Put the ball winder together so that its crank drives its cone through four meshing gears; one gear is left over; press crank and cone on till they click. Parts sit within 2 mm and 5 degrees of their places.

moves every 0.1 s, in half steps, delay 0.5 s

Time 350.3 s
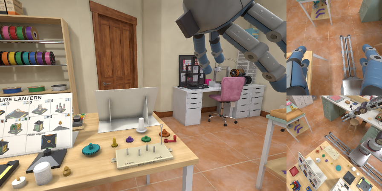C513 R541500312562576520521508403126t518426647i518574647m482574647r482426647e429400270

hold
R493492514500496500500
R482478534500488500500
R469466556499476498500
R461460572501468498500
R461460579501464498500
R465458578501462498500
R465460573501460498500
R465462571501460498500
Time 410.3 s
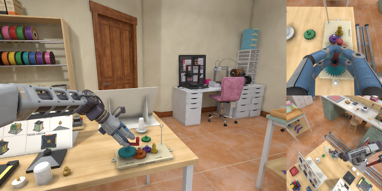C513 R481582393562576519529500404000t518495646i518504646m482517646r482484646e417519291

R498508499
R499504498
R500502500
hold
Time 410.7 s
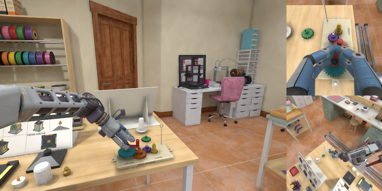C513 R481584393563576519528500404000t518495646i518504646m482517646r482484646e417518291

hold
R500500500
Rt500514491i500478486m500475488r500525488
Rt500498498i500498496m500491496r500509496
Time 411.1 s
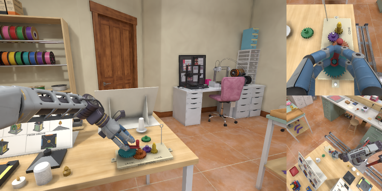C513 R481585393563576519529500404000t518495646i518504646m482516646r482484646e417518291

Rt500484500i500516500m500505500r500495500
Rt500482502i500520502m500508501r500492501
R498496501t500486502m500508501r500492501
R499476502500498500500i500509501
R500452508500494500500t500499500i500502500m500501500r500499500
R502432524502486499500t500497500i500504500m500502500r500498500
R507426544501478498500t500495500i500506500m500504500r500495500
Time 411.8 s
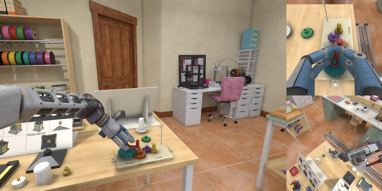C513 R481585393563576519529500404001t518489645i518507644m482518646r482482646e417518292

R513436567501470498500
R520452586501466498500r500497500
R523466595503464497500
R524478599503462497500
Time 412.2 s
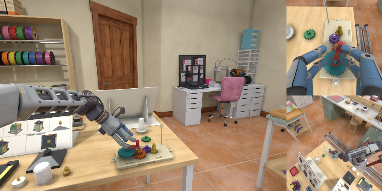C513 R480580393562576520530500405032t518476647i518524647m482525647r482475647e417519291

R523486602505460497500
R524494605505460497500
R526500607503460497500
R527508611503462497500
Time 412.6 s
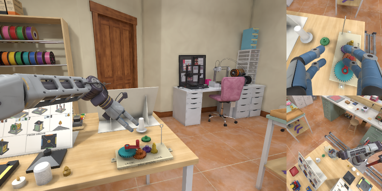C513 R483567407558575533549500413042t518471647i518529647m482529647r482471647e418518296

R526518605505464497500
R521530594503468497500
R515538566503476497500
R509542541504484499500
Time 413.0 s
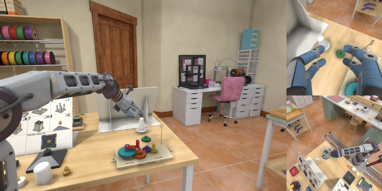C513 R487563429548573549571501430043t518471647i518530647m482529647r482471647e423518310

R505526519
hold
hold
hold
